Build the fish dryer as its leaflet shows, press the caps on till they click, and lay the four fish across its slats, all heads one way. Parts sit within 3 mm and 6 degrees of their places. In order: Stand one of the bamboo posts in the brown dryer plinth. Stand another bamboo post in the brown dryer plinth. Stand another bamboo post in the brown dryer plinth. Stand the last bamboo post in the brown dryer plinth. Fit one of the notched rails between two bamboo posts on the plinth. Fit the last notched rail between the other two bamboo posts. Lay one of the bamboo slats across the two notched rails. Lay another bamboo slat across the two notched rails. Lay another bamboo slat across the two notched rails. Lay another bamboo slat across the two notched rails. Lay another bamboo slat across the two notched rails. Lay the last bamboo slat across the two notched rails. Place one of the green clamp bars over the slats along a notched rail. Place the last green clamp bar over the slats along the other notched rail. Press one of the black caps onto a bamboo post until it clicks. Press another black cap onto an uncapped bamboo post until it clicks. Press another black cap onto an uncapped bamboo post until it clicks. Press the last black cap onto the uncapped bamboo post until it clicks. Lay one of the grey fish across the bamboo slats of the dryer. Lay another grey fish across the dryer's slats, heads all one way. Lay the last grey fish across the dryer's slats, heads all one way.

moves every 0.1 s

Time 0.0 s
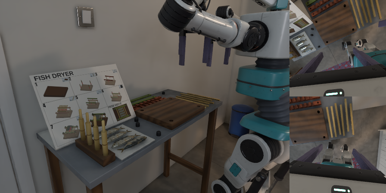C518 R602540516501600499585499552128e659491563 L556531459498600500585501553128e527485397

hold
B499500498
B498500492
B496500483
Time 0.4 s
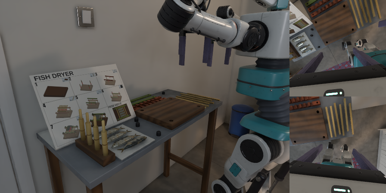C518 R603540516501600499586499551128e660491563 L557531460498600500586501551128e526485397

B494500475
B492500467
B491500459
R501500500 L500500501 B489501452
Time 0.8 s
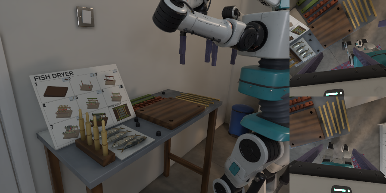C518 R612540518501600499591499541128e672491559 L560531467498600501591501541128e523485407

B487501446
B486501440
B485501435
B484501430
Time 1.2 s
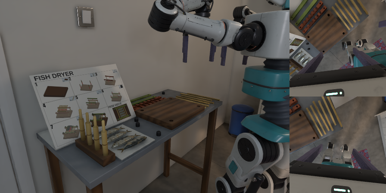C518 R627540518501600499597499523128e693491548 L566531478498600501597502524128e519485425

B483501426
B482501423
B481501421
R500500500 B481501419
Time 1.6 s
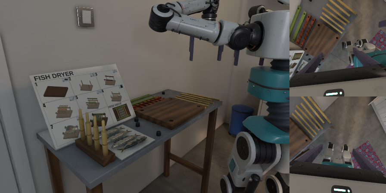C518 R647540514501600499600499499128e717491528 L578531490498600501600502500128e519485450

B481502418
B481502419
R500500500 L500500500 B481502420
B482501422
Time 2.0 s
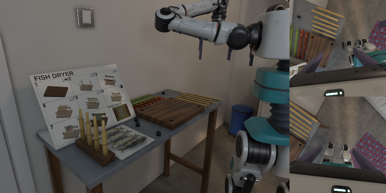C518 R665540506500600499597499475128e736491501 L592531500499600502597502475128e525485475

B483501425
B484501429
B484501434
B486501439
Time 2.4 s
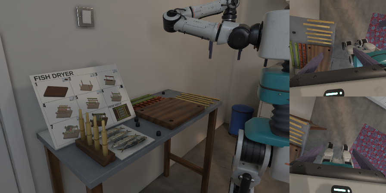C518 R678540495500600499589499455128e748491475 L606531505499600502589502455128e536485495

B487501444
B489500450
B490500458
B492500465
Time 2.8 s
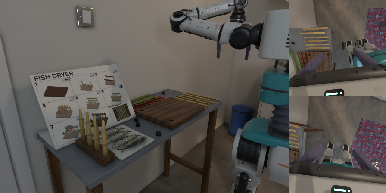C518 R686540486500600499582499442128e752491455 L616531506499600502582502443128e546485508

R499500501 L499500500 B493500473
B495500481
B498500489
B500500498
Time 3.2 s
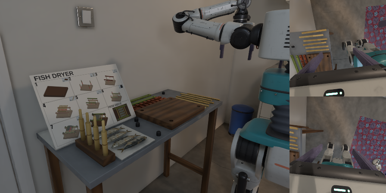C518 R688540483500600499579499438128e753491446 L619531506500600502579502438128e551485512

B500500507
L499500500 B500500517
B500500527
R499500500 B500500536
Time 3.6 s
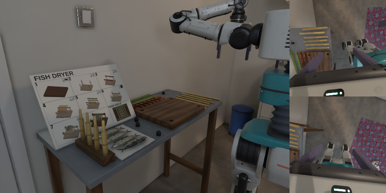C518 R684540486500600499582499443128e751491452 L614531504500600502583501444128e546486508

B500500545
B500500553
L499500499 B500500560
B500500566
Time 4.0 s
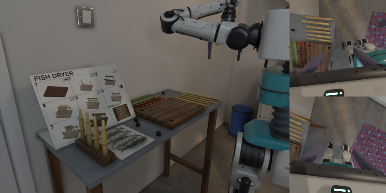C518 R672540491500600498591499458128e744491467 L599531497499600502591501458128e533486491

R499500500 B500500571
B500500575
B500500577
B500500578
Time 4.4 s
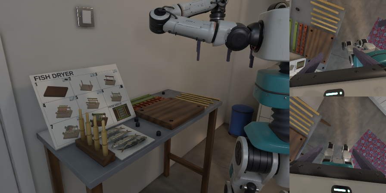C518 R654540494501600498598499480128e730491488 L582531484499600502598501480128e519486463

B500500579
B500500578
B500500575
B500500572
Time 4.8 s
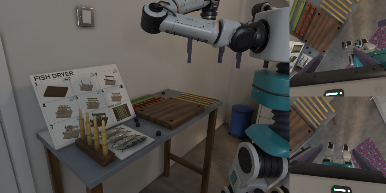C518 R635540493501600499600499504128e711491505 L568531466499600502600501504128e512486431

L500500500 B500500567
B500500561
B500500554
B500500546
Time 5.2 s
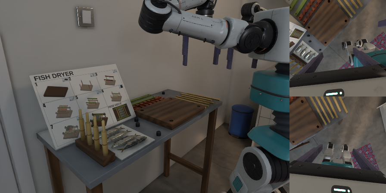C518 R622540490501600499598499522128e692491516 L560531451498600501598501522128e512486405

B500500537
B500500528
R501500501 L500500501 B500500519
B500500509
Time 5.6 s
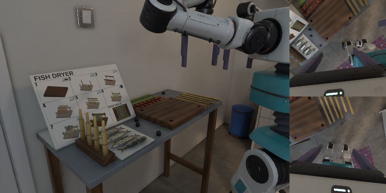C518 R616540488501600499596499529128e683491519 L558531444498600501596501529128e513486392

hold
hold
hold
L501500500500499499500
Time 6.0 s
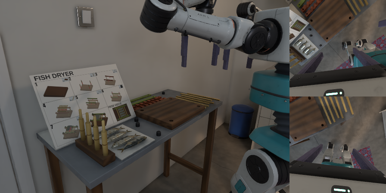C518 R616540488501600499596499529128e683491519 L558531444498600501596501530128e513486392

L503500500500497498500
L506501501499495497500
L509501501498492495500e502494497
L512500501498489493500e503494495
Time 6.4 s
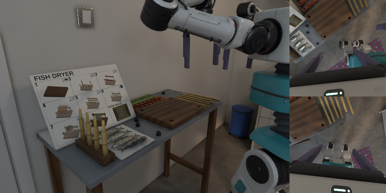C518 R616540488501600499596499529128e683491519 L561531444504600499592496539128e514485391

L514500503498485492500e503493495
L516500504497482490500e504492495
L517498505496480489500e503494494
L518497507496477488500e504494493
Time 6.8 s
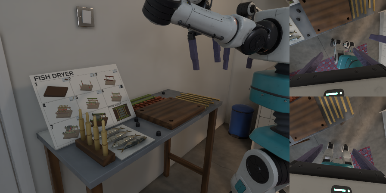C518 R616540488501600499596499529128e683491519 L569531446520598498576486564128e515481389

L519496511495473486500e505492490
L518494514494469485500e507491490
L516491518493466483500e508492488
L513488522493464482500e509492484
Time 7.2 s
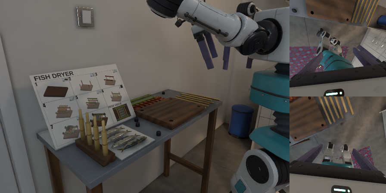C518 R616540488501600499596499529128e683491519 L578527453543590504532480593128e518477384

L508486526492461481500e509494483
L502485530492458479500
L494483534492457477500
L484481536491456476500e512497479
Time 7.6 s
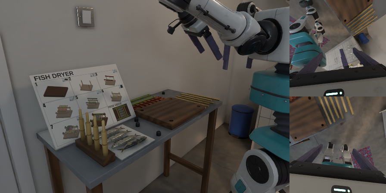C518 R616540488501600499596499529128e683491519 L578520467561574528465494593128e523474376

L473480537491454474500e513500478
L463479536492454472500e514502475
L452479533494454470500e515503476
L443482527495454468500e517504476
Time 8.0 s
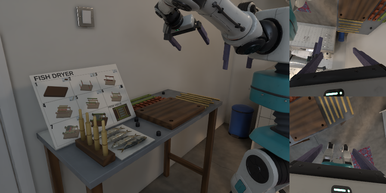C518 R616540488501600499596499529128e683491520 L560509484557552564418531548128e529475367

L434485520496455467500e516508478
L428488511497457466500e516510478
L424493502499459465500e516511479
L423499494501461466500e516511480
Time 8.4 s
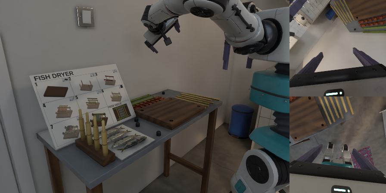C518 R616540488501600499596499529128e683491520 L526504488527530591433574495128e536479357

L425504486502464467500e515512482
L428509479503466468500e514514484
L434514473504469470500e514514485
L441518470505472472500e513513487
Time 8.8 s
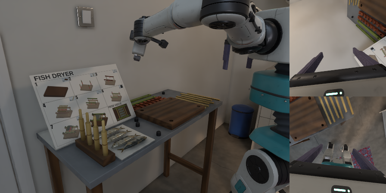C518 R616540488501600499596499529128e683491519 L494509477491519598484596479128e543486350

L450521470505475474500e512513488
L457522470505477477500
L465522472504481481500
L473520476503484484500
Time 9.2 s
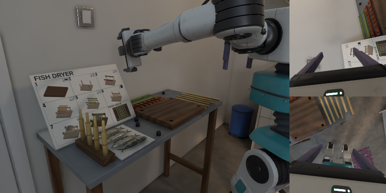C518 R616540488501600499596499529128e683491519 L476519463467519592522597488128e547491346

L480517481503487487500
L486513485502491491500
L492508491501495495500
L497504496501498498500
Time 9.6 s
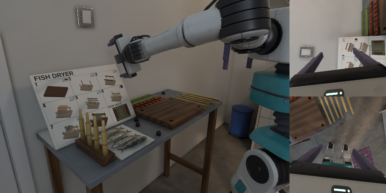C518 R616540488501600499596499529128e683491519 L470524457458520589535594495128e549493344

L499501499
hold
hold
hold
hold
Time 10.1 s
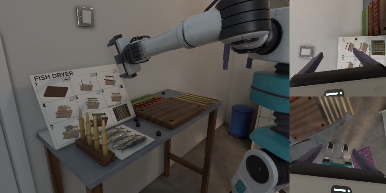C518 R616540488501600499596499529128e683491519 L470524457458520589535594496128e549493344

L501498502500499498500
L503495503502498496500
L504493504503497494500
L505491505504495491500
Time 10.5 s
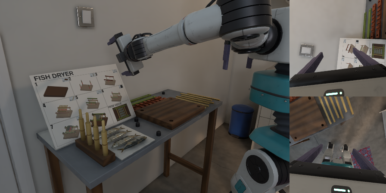C518 R616540488501600499596499529128e683491519 L471522458456520588542591500128e549491344

L507491506504494489500
L507492505505492486500
L505494503505490484500
L499496499505487482500
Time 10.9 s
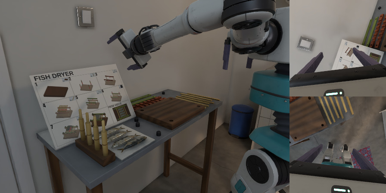C518 R616540488501600499596499529128e683491519 L474520460449524583560579514128e550486345

L488497491506483480500e502492500
L475498479508478478500e502499499
L462500465510473476500e501503499
L454503452512468474500e500510498
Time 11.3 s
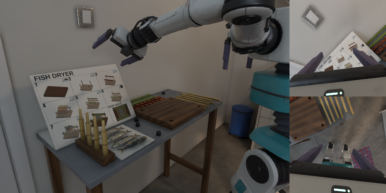C518 R616540488501600499596499529128e683491519 L461520447432534565572550548128e551484345

L456507445514466471500e500515496
L466513443516467469500e499518497
L479518445516468466500e498519497
L492523450514471464500e496517499
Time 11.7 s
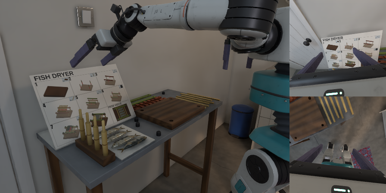C518 R616540488501600499596499529128e683491519 L451528422429558540550502586128e551491344

L502526456509476466500e492511503
L508526460502481470500e489505506
L510523462496485473500e487499508
L512520464492487476500e484494511
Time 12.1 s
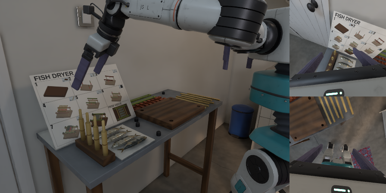C518 R616540488501600499596499529128e683491520 L456538405452584525520483596128e547494345

L515516466490489478500e483495512
L517512468489490479500e484495512
L518508472490492481500e486495511
L519504477492493483500e488496510
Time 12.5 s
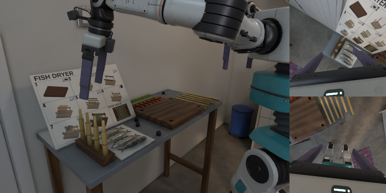C518 R616540488501600499596499529128e683491519 L464542392477597508503492600128e540493350

L518502481493494485500e490496509
L516500484494495487500e491497508
L514499489495496490500e493499506
L511499492497497492500
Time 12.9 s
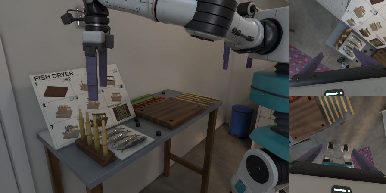C518 R616540488501600499596499529128e683491519 L471542386495600500495500600128e537492353

L507499495498498495500
L503500498499500497500
L501500499
hold
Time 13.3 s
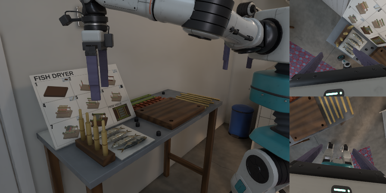C518 R616540488501600499596499529128e683491519 L473541385499600499494501600128e536491354

hold
R511500505500504500500e514493502 L499511500500499501460
R523499510500508500500e530485503 L499524499500499501460
R535498514500512500500e544479502 L500534499500500500460
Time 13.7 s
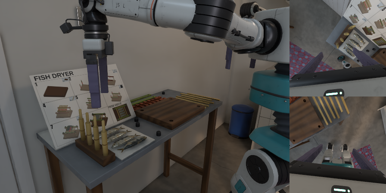C518 R623540491501600499598499521128e690488520 L472548385498600499493501600128e537493353

R542498516500515500500e551486501 L500539499500500500500
R545499517500516500500e552496499 L500535499
R546500517499516499500 L501525499500500501460
R547500517499516499500 L501512499500500501460
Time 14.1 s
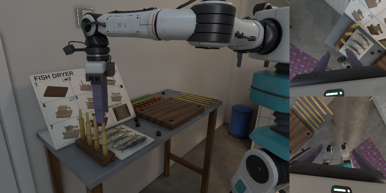C518 R643539499500600498600500497128e713485520 L473562385498600498494502600057e537496352

R547501517500516499500 L500503499500500500465
R547501518500516499500 L500500500
R546500520500516499500
R545499521500516499500e548504477
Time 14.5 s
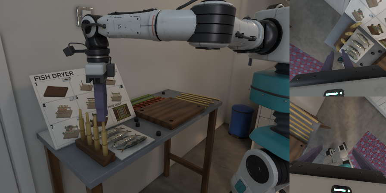C518 R664540508500600498596500472128e736489514 L473562385499600498494501600032e537496352

R545499520500516499500e545504474
R546499519500516499500
R546500518500515499500
R538501515500512499500
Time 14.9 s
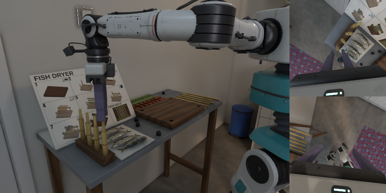C518 R684539517499600498587500451128e754492502 L473562385498600499494501600032e537496352

R527501511501509499500
R513500506501505499500
R504500502
R500500501
R500500500500500500500
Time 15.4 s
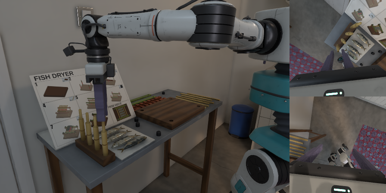C518 R690540519500600499584499445128e759494497 L473562384498600498494501600032e537496352

L500502500
R499500500 L499511500
L499521500
L500530500
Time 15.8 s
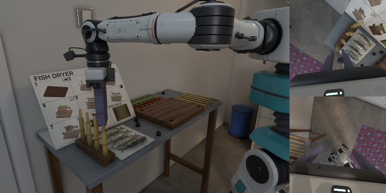C518 R689540519500600499584499445128e759494497 L472567384499600498493502600032e537497352

L501534500
L501529500
L501520500
L500510500
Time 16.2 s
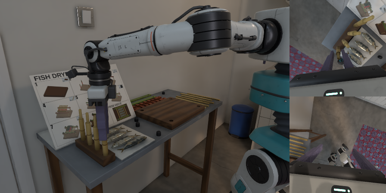C518 R689540519500600499584499445128e759494497 L473579384499600498493502600032e537500352

hold
L500500500
L500500500500500500468
hold
hold
